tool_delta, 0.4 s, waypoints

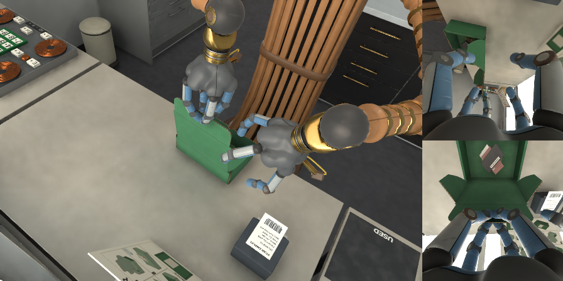R 35 587 558, -8 99 -10, 13 -8 -99, 4, tips 0 -11 178, 11 0 178, -1 12 178, -12 1 178. L 153 607 442, -43 84 33, 20 45 -87, 110, tips 0 65 179, 64 0 179, 0 -65 178, -65 0 179. Base. Camera 871, 7 78 63, 100 -10 0

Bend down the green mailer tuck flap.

R506495498483483500496t500521487i469501478m501472480r530497479 L500500500500500500500t500500500i500500500m500500500r499500500 B500500500
